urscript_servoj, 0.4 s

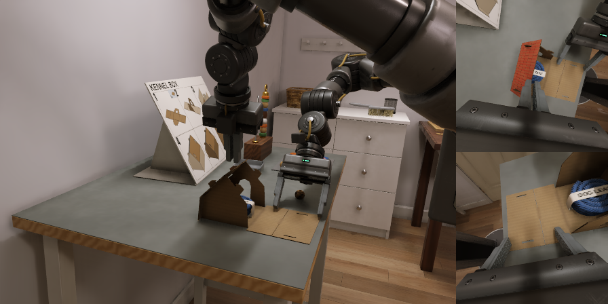R joints 93 25 -112 120 -29 -1 -101, 394 16 18, -13 66 -74, 98 19 0, 90. L joints 123 30 -118 117 -48 14 101, 503 130 143, 13 -32 -94, -98 -21 -6, 5. Torso joints 616. Camera 112 774 346, 51 -82 -25, -84 -54 4
servoj([1.6210, 0.4336, -1.9463, 2.0998, -0.5100, -0.0162, -1.7558]) # right
rq_move(47) # right
servoj([2.1510, 0.5275, -2.0633, 2.0379, -0.8377, 0.2480, 1.7654]) # left
rq_move(242) # left
set_torso([0.616])

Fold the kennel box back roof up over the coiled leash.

servoj([1.6139, 0.4375, -1.9498, 2.1509, -0.5163, -0.0645, -1.7426]) # right
rq_move(46) # right
servoj([2.0659, 0.6032, -2.0491, 1.9259, -0.7689, 0.4461, 1.6605]) # left
rq_move(255) # left
